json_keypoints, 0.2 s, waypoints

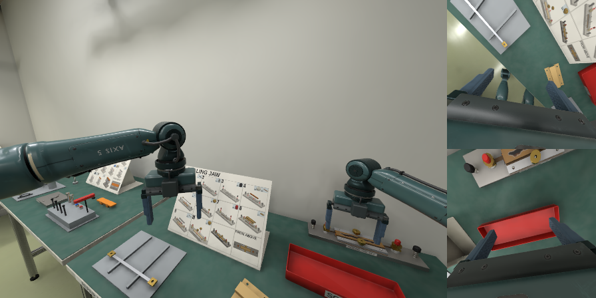R 451 -493 979, -1 0 -100, -67 -74 1, 110. L 479 43 1087, 0 0 -100, 0 -100 0, 110. Base. Head -11 12. Camera 121 -18 1337, 96 -18 -21, -18 -98 0
{"right": {"points": [452.2, -493.5, 1098.6, 494.3, -445.2, 978.1, 407.0, -541.5, 979.1]}, "left": {"points": [479.1, 42.9, 1207.4, 479.1, -22.1, 1087.4, 479.0, 107.9, 1087.4]}, "base": [0.0, 0.0, 0.000], "head": [-0.184, 0.212]}

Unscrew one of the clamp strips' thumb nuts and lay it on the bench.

{"right": {"points": [451.7, -493.1, 1099.3, 494.1, -444.9, 978.9, 406.7, -541.2, 979.8]}, "left": {"points": [478.7, 43.4, 1207.6, 478.7, -21.6, 1087.6, 478.6, 108.4, 1087.6]}, "base": [22.7, -23.4, 0.048]}
